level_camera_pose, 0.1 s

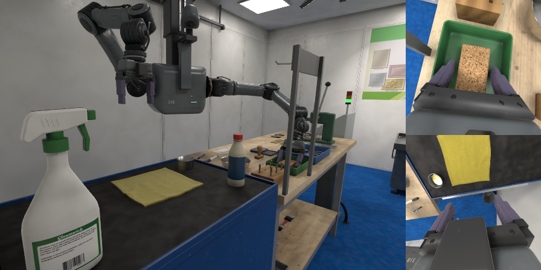R -219 20 732, 0 100 0, -68 0 -73, 94. L 430 327 1046, -40 81 -43, -73 0 68, 82. Base. Camera 1254, 0 18 98, 100 -2 0
R445505433500600500432500427094 L607582511460581457427500568082 B500500500

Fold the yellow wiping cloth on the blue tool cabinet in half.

L608574513460581457427500568082
